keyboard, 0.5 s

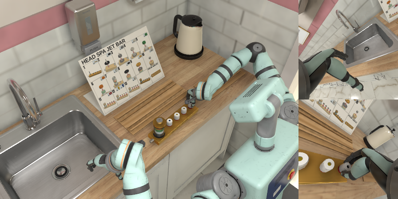R 193 1066 964, -1 100 -2, -22 1 97, 19, tips 11 23 104, 20 54 105, 5 54 104. L -147 846 470, -1 100 0, 93 1 -38, 81, tips 13 10 103, 18 -89 104, 3 -90 105. Base. Camera 1118, -1 73 68, 100 1 0

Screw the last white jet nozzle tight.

R> r1 s1 q30 z7 thumb -4 -14 3 index 1 10 2 middle 0 7 2
